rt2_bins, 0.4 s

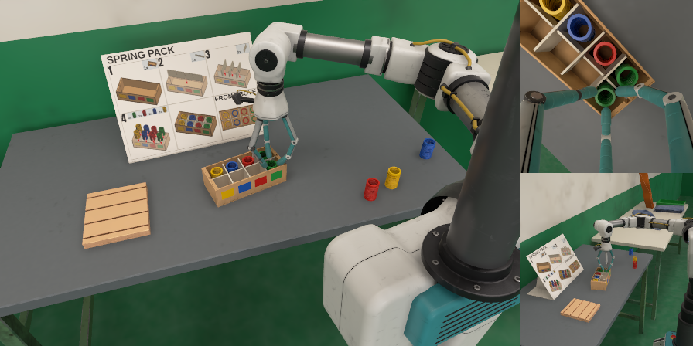R 587 -55 67, 0 1 -100, 33 -95 -1, 30, tips 0 -22 199, 19 11 199, -18 10 199. Base. Camera -116 255 713, 69 -27 -67, -39 -92 -3

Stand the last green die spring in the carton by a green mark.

0 115 112 151 127 127 131 193 128 123 128 132 130 127 125 130 128 128 128 128
